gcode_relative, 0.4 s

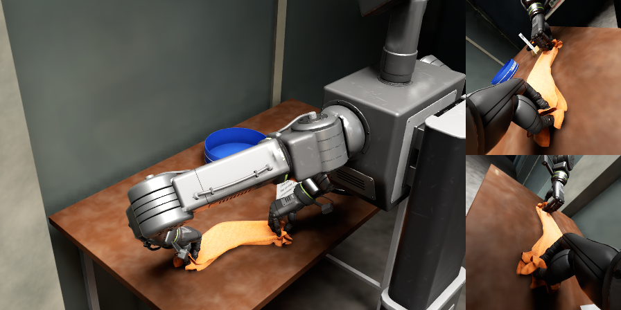R 282 42 15, 6 8 -99, 59 80 10, 2, tips 12 25 105, 18 40 105, 2 39 105, -11 38 103, -23 40 92. L 367 273 15, 2 -10 -99, -15 98 -10, 4, tips 12 -20 104, 18 -36 103, 4 -37 104, -11 -38 102, -23 -40 91. Base. Camera -434 938 952, 60 -60 -52, -70 -71 1

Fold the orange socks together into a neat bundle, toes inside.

T1 G91 G1 X2.8 Y3.8 Z12.2 A0.0 B0.0 C0.0 S0.0
T2 G91 G1 X0.0 Y0.0 Z0.0 A0.0 B0.0 C0.0 S0.0
T2 M100 (thumb) 4.1 -29.8 -17.1
T2 M100 (index) -1.9 16.8 -9.0
T2 M100 (middle) 1.1 9.9 -4.5
